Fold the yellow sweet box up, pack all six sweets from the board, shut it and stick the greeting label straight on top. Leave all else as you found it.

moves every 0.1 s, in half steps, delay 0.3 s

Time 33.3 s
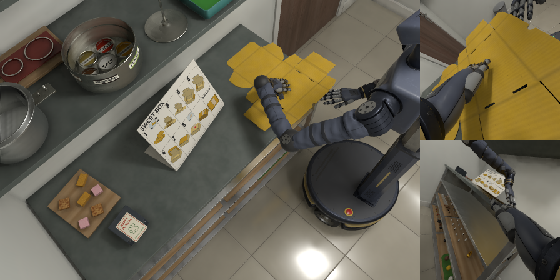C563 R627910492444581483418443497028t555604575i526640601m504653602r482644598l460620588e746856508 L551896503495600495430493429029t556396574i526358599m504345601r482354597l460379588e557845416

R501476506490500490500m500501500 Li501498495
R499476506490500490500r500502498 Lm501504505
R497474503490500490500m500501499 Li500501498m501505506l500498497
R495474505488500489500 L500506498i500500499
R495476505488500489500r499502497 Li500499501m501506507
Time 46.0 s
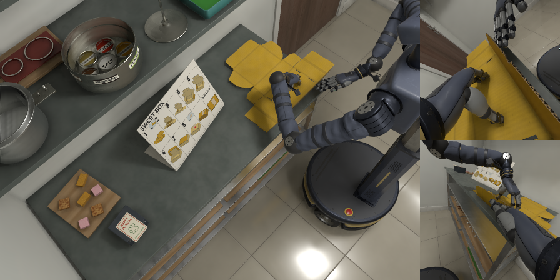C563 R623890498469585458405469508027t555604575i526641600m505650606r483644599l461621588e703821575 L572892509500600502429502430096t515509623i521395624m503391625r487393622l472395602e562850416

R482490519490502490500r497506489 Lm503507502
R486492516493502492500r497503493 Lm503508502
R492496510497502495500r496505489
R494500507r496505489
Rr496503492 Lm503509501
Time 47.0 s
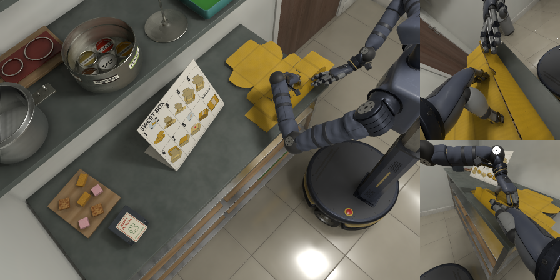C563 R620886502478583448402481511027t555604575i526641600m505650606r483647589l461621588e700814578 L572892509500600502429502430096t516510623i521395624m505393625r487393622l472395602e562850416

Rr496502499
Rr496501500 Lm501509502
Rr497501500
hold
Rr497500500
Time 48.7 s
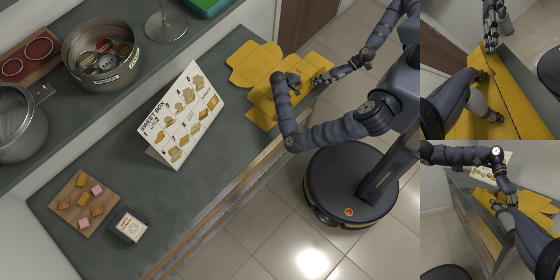C563 R619886502477583449403480511027t555604575i526641600m505650606r482645598l461620588e701815578 L572892509501600502429502430096t516509623i521395624m504394625r487393622l472395602e562850416

Rr497500500 L499514496m501508501
hold
hold
Lm501507501
Ri500499500r497501498
Ri500503497
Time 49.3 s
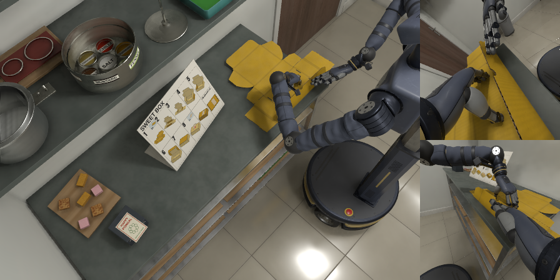C563 R619886502477583449403480511027t555604575i527641600m505650606r483644598l461620588e701815578 L572892509501600503429502430096t516508623i521395624m504394626r487393622l472395602e562850416

Rr497500499
Rr497499500 L499514494
Ri500500499 Lm501507501
Ri500500499
Ri500500499r496500500 Lm501506501
Ri500503496 Lt500499501
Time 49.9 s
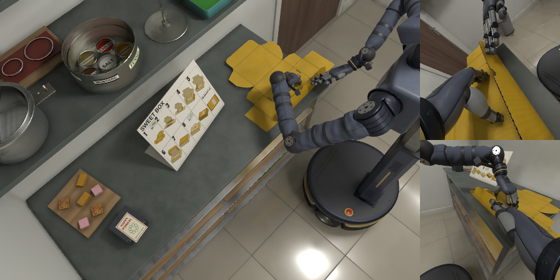C563 R619886502477583449403480511027t555604575i527642599m505650606r483644597l461621588e701815578 L572892509501600502429502430096t516508623i521395624m504394625r487393622l472395602e562850416

Lm501506502
Rr496499501
hold
R500502500498500500500
R503506497502500502500m500499500r497499501
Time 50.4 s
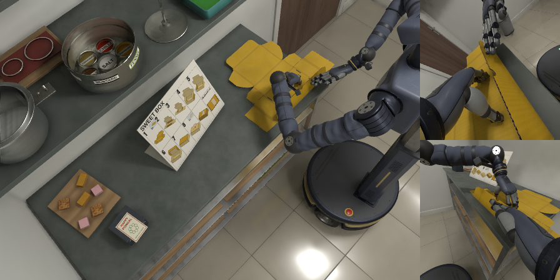C563 R619886502477583449403480511027t555604575i526640601m505650606r482644598l461621588e701815578 L572892509500600502429502430096t515507624i521395624m504394625r487393622l472395602e562850416

R508512493505500505500m500503496 L499514496
R511516488509500508500r497499501 Lt500501499m502506501
R513518486510502508500
R514518484512502511500
R513520486512500513500
R511522486512500513500r498501499
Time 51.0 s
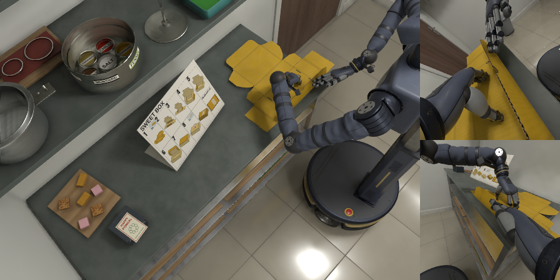C563 R621888500473584453404474510026t555604575i526640601m505650607r482643599l461621588e703819576 L572892509500600502429502430096t516508623i521395624m504394625r487393622l472395602e562850416

R511520488510500510500r499502499 Lm501505501
R508514491509500508500r500502498
R503508495505500505500r501502498 Lm501505502
R501504496r501501499
Rr501502498 Lm501505502
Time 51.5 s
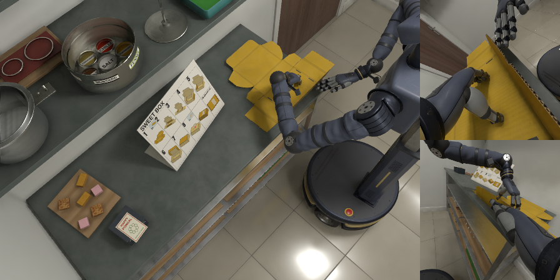C563 R625894497463585462407463506027t555604575i526640601m505650606r480644599l461621588e705827573 L572892509501600502429502430096t516508623i521395624m504394625r487393622l472395602e562850416

Rr501502497 L499514494
hold
Rr501502497 L499514496
Rr501501499 Lm501504501
R498500502
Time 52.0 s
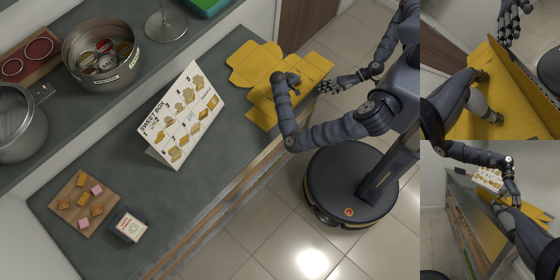C563 R625894496462585464408461506027t555604575i526640601m505650606r482645597l461621588e705827573 L572892509501600502429502430096t516508623i521395624m504394625r487393622l472395602e562850416

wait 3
Rr499500499
hold
R498502502r499500500 L499514494
Rr499499501
hold
R498500500r498500500l500499500
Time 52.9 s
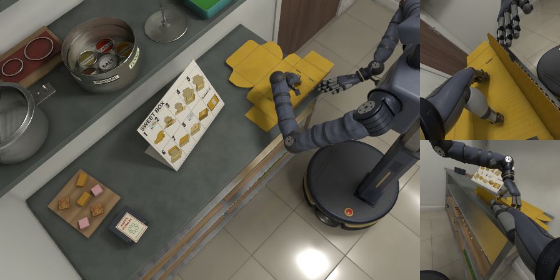C563 R625894496462585464408461506027t555604575i526641601m505650606r483645597l461621588e705827573 L572892509501600502429502430096t516508623i521395624m504394625r487393622l472395602e562850416

hold
Rr499502499
Rr499501499l499504495
Rr499502498
hold
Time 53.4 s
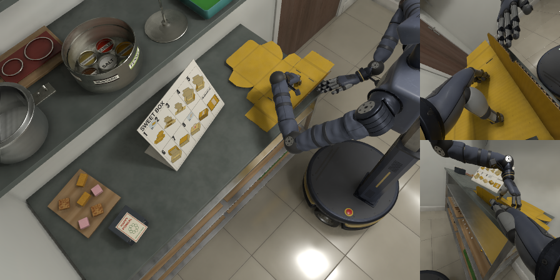C563 R625894496462585464408461506027t555604575i526641601m505650606r482644599l461618591e705827573 L572892509501600502429502430096t515508623i521395624m504394625r487393622l472395602e562850416

Ri500499500
Ri501503496r500502497
Rr500503496
Rr500502497
hold
Ri500503496
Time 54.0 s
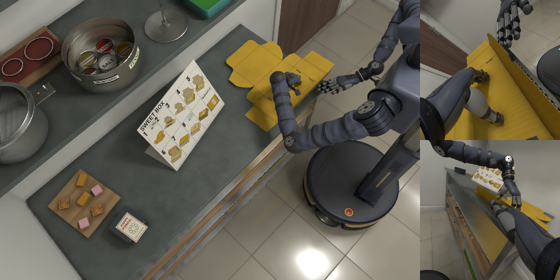C563 R625894496462585464408462506026t555604575i526639602m505650606r482644598l461620589e705827573 L572892509501600502429502430096t515508623i521395624m504394625r487393622l472395602e562850416

Ri500499500 Lt501500500
Ri500503496
hold
L499514496m500504502
hold
Ri500499500
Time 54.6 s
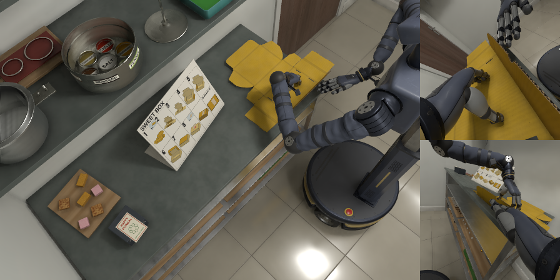C563 R625894496462585464408462506026t555604575i526640602m505650606r482645597l461620588e705827573 L572892509500600502429502430096t516508623i521395624m504394625r487393622l472395602e562850416

R500500502i500503496r500501499
hold
hold
hold
hold
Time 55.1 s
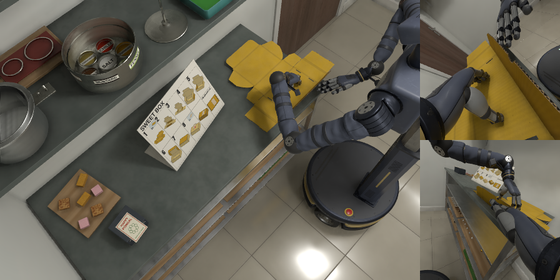C563 R625894496462585464408462506027t555604575i526641601m505650606r483645597l461621588e705827573 L572892509501600502428502430096t516508623i521395624m504394626r487393622l472395602e562850416

Ri500499500
Ri501503496
Rr499500499 Lm501504501
hold
Lt500500501
Ri500499500r499501499
Ri500503497 Lm500503501
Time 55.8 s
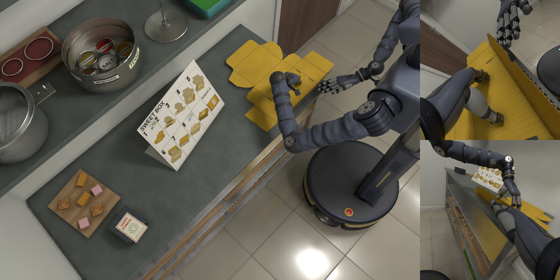C563 R625894496462585464408461506027t555604575i527641601m505650606r483645597l461621588e705827573 L572892509501600502429502430096t516508623i521395624m504394626r487393622l472395602e562850416

Lt500500499
R498504500502500500500r499501500
R501514496507500506500i500500499r499499501 Lt500499500
R506522493510500510500i500500499r500500501
R508526491512500511500i500500499
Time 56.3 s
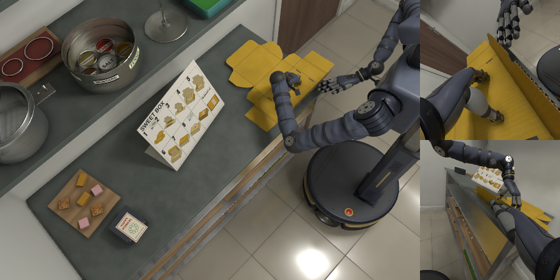C563 R625895496462585464408461506028t555604575i527643598m505650606r482645597l461621588e705828572 L572892509501600502429502430096t516508623i521395624m504393625r487393622l472395602e562850416

R508528493512500511500i500503496
R508528493512500513500r500500499
R506524493510500510500r500501499
R503514497r500500499
Lt499499500
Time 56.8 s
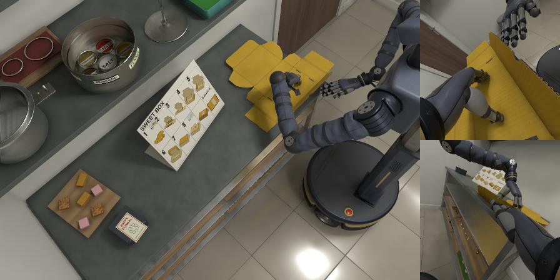C563 R626901495454585472412453501026t555604575i526640601m505650606r482645598l461621588e705834569 L572892509501600502429502430096t516508623i521395624m504393625r487393622l472395602e562850416

R500500500500500500500r500499501
hold
hold
hold
hold
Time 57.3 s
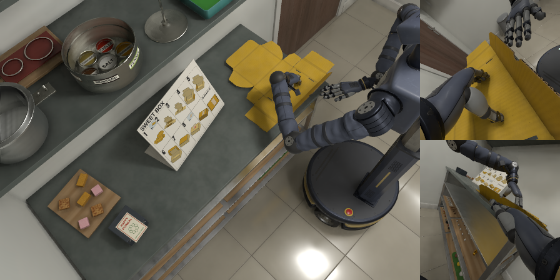C563 R627903494451584476414450500027t555604575i526640601m505650606r482645597l460621588e705836568 L572892509501600502429502430096t516508623i521395624m504393625r487393622l472395602e562850416

hold
hold
hold
Lt500499500
hold
hold
Lm501504500
hold
Lm501504501
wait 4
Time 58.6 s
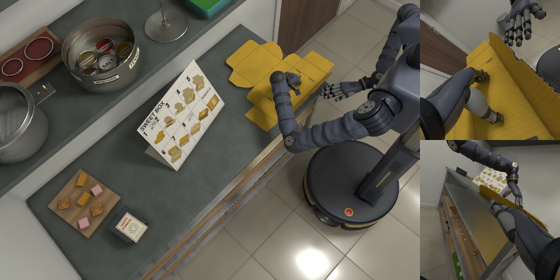C563 R627903494451584476414450500027t555604575i526640601m505650606r482645598l460621588e705836568 L572892509500600502429501430096t516508623i521395624m504393625r487393622l472395602e562850416

Lm500505502
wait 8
Lm501505502
hold
hold
hold
hold
hold
hold
hold
Lt499499500
Lm500505501
hold
hold
hold
Lt499499501
hold
hold
hold
hold
hold
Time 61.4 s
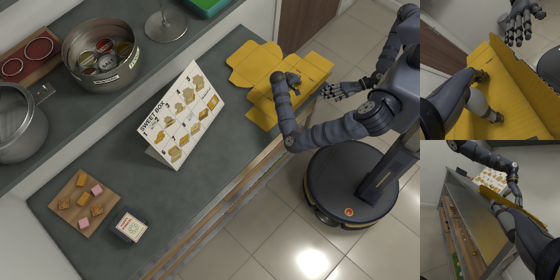C563 R627903494451584476414450500027t555604575i526640601m505650606r482645598l460621588e705836568 L572892509500600502429502430096t515508624i521395624m504394625r487393622l472395602e562850416

hold
hold
Lt500500499
hold
Lt500499500m501504502
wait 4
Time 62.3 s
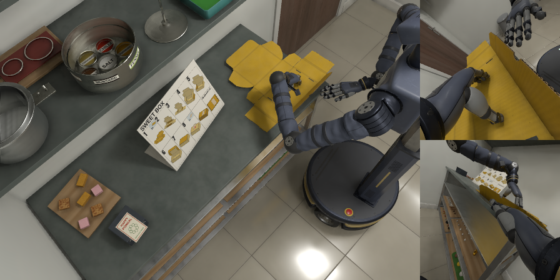C563 R627903494451584476414450500027t555604575i526640601m505650606r482645598l460621588e705836568 L572892509501600502429502430096t516508623i521395624m504394626r487393622l472395602e562850416

hold
Lm500504501
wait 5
L499510496
L499504496
L499496496
L497488497t500502500
L478486506t500504500
L460492514m500498499
L449498518t500503500m500497499
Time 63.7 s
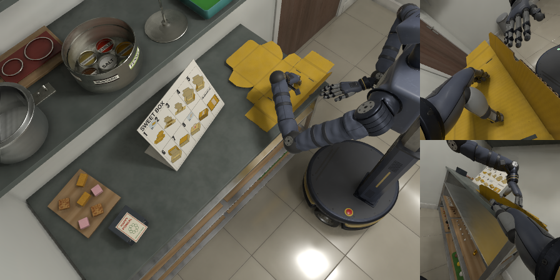C563 R627903494451584475414450500027t555604575i526640601m505650606r482645598l460621588e705836568 L571891509500600500428500430096t515508623i521395624m504397626r487393622l472395602e561849416

L451502518m500497499
L465506513
L482510506
L496512501
L498514500
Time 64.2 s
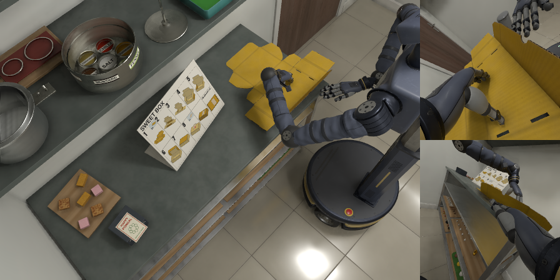C563 R627903494451584475414450500027t555604575i526640601m505650606r482645598l460621588e705836568 L560891513500600500428500430096t515512623i521395624m504394625r487393622l472395602e559846422

L500512500
L500514498
L500514498
Lm499499501
hold
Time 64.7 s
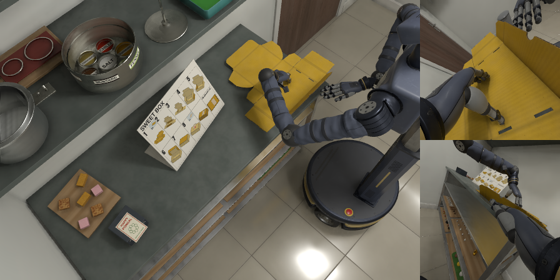C563 R627903494451584476414450500027t555604575i526640601m505650606r482645598l460621588e705836568 L560892513501600502428502430096t515512623i521395624m505394625r487393622l472395602e560847423

hold
hold
R497496503497502497500 Lt501500500
R495488505495502495500 Lt500499500
R492480509492502490500
R492476510488502487500 Lm498499501
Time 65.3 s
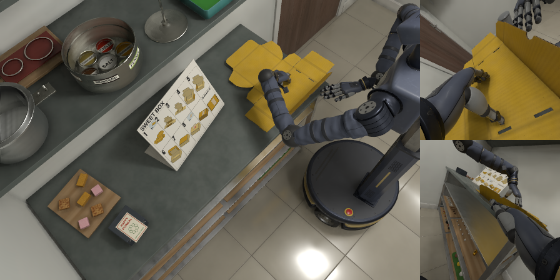C563 R627903494451584475413450500027t555604575i526640601m505650606r482645598l460621588e705836568 L560892513501600502428502430096t515513623i521395624m504394625r487393622l472395602e560847422

R492474510485502485500
R492474510485502485500
R490474510487504485500
R488474510487504485500r500501499
R487474512485502483500
